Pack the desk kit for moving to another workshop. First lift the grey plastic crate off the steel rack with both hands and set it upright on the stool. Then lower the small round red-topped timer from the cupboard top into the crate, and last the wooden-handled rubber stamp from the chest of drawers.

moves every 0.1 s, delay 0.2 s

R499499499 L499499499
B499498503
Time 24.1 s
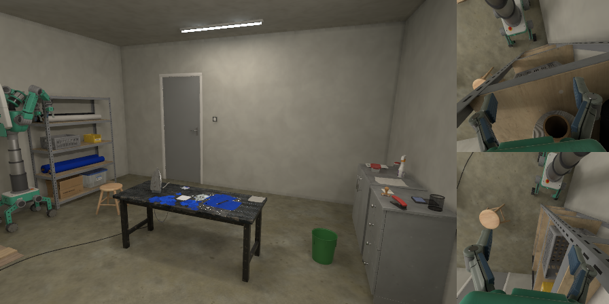C512 R000558999500600500410500543116e000476980 L000574999500600500410500544116e000475999

B497492512
B494483524
B491474536
B489466547
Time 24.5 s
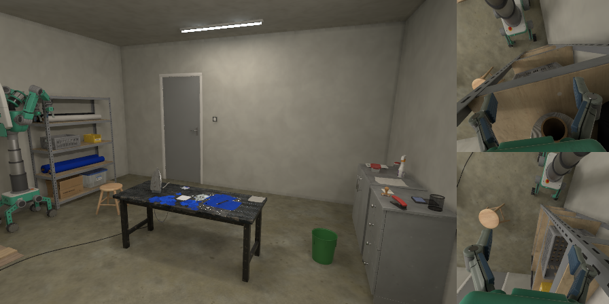C512 R000558999500600500409500541116e000476981 L000574999500600500409501542116e000475999

B487460557
B486454566
B484449572
B483446577
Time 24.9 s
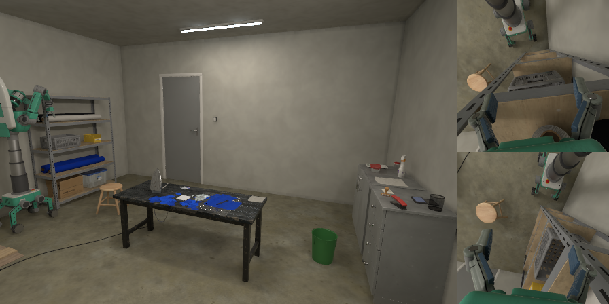C512 R000558999500600500404500528116e000476984 L000574999500600500404500528116e000475999

B483445580
B484445580
B484445578
B484447575
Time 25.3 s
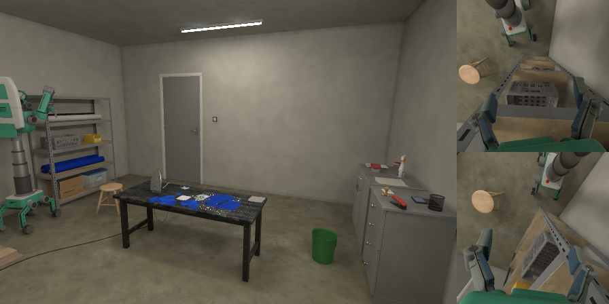C512 R000558999500600500400500505116e000476994 L000574999500600500400500505116e000475999

B485451570
B486457562
B488463553
R497498499 B490470543
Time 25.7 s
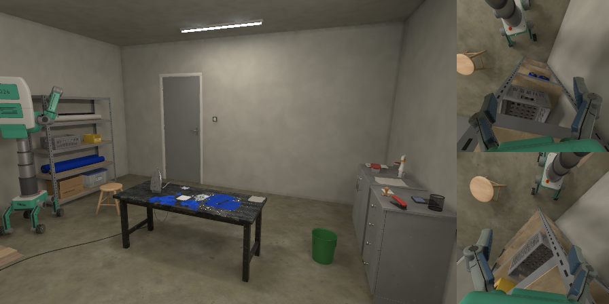C512 R000558999500600500401500484116e000476999 L000573999500600500401500484116e000475988

B493478532
B495486520
B498494509
B499494507
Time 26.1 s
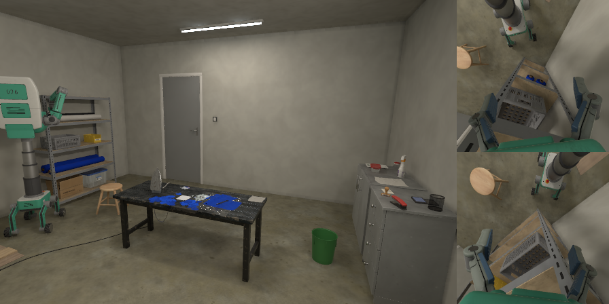C512 R000558999500600500404500472116e000476999 L000573999500600500404500473116e000475975

B498485513
B496473523
B495462532
B494453541
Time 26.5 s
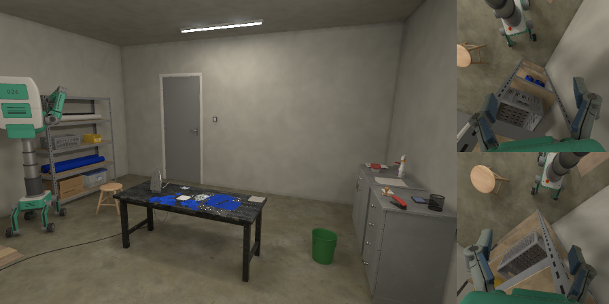C512 R000558999501600500405501469116e000476999 L000574999501600500405501469116e000475973

B493445548
B492440554
B492436558
B492433561
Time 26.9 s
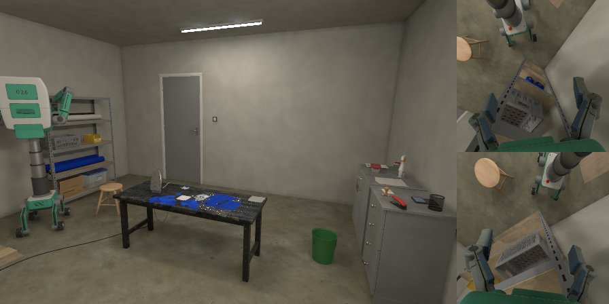C512 R000558999500600500409500458116e014477999 L000574999500600500409500458116e000475968

B493432562
B493433561
B493435559
B493439555
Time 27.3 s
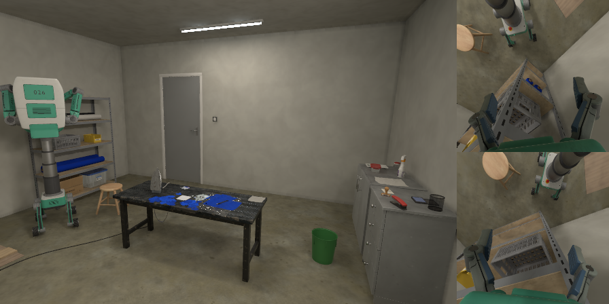C512 R000558999500600500419500442116e027476999 L000574999500600500418500442116e000475963

B493444550
B493451544
B494461536
B496471527
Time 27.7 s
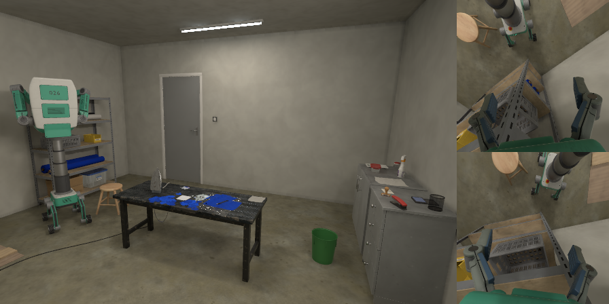C512 R000558999500600500429500430116e036476999 L000573999500600500428500430116e000475962

B498481517
B499491507
hold
hold
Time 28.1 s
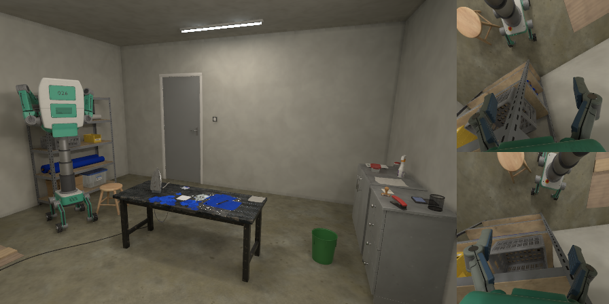C512 R000558999500600500434500425116e038476999 L000573999500600500434500425116e000475963

hold
hold
hold
R504501508498500503460e506507517 L504499507502503498460 B500500500
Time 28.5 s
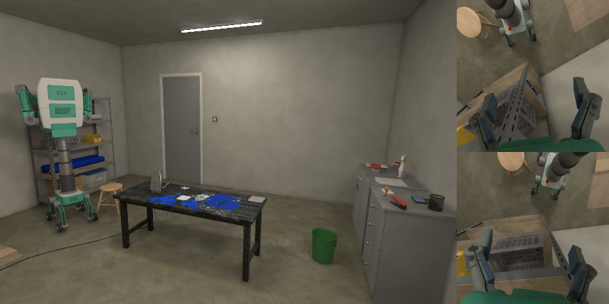C512 R000558999500600500434500425116e038476999 L000574999500600500434501425116e000475963

R504502514496499505460e512513531 L503500511504506496460
R503505518495499506460e516520540 L502503516507508494460
R502506520494499508500e519524543 L501505520509510492460
R502508522493498509500e522529544 L501507522511511491460
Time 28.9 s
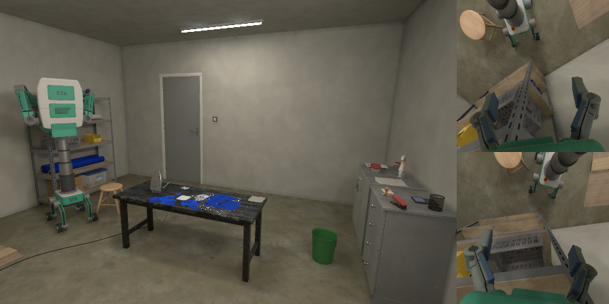C512 R000559999496600496434494425116e042479999 L000574999504600504430506429106e000476964

R503509523493497510460e523533543 L501509522513510490468
R503512522493497510475e522534538 L501513521515508490500
R502513520493496511500 L500514521516507490500
R501514518493495511500 L499517520516505490500
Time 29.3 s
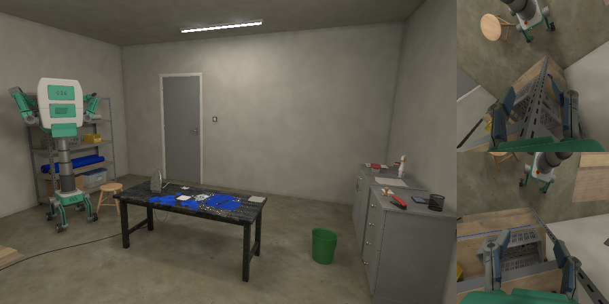C512 R000563999483597485439478424076e051491999 L000578999519596518422526443053e000482963

R500514517493495511500 L499520519516503489500
R499515516494495511500 L499524517516501489500
R499515515495494511500 L500526517517499489500
R498515514495494512500 L502528516517497490500
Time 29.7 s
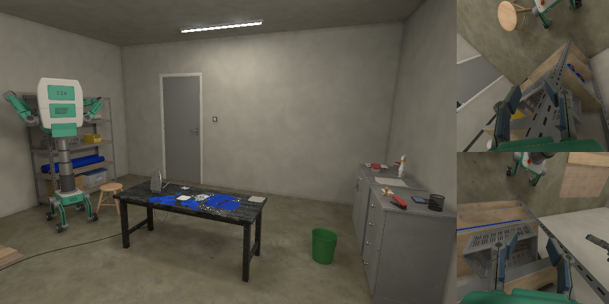C512 R000570999469591473449460424052e060504999 L000586999534586537424549457044e000493963

R498514514496494512500 L503529514517495491500
R499515514496494512500 L504531513517493492500
R498515515497494512500 L505533511517492493500
R498515516498495513500 L505533510516490494500
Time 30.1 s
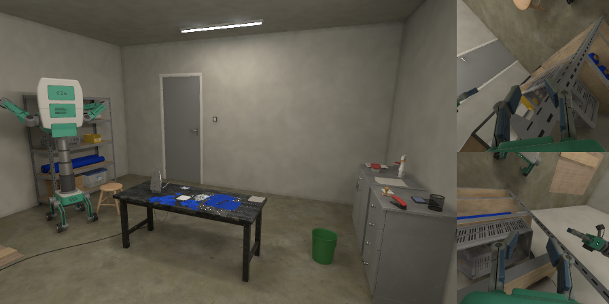C512 R000578999455581463466446423052e067521999 L000601999543567561436570468044e000518961

R497514516499495513500 L506533508515488496500
R498513517500495513500 L507531507515487498500
R499513518501496513500 L508530505514486500500
R499513520501496514500 L507528505513485502500
